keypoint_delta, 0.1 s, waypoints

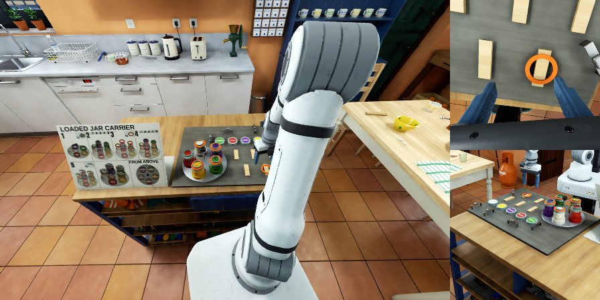R 182 585 483, -1 100 0, 96 1 27, 72. Camera 686, 0 73 68, 100 0 0

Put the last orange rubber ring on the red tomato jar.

R527528503502501502503499500
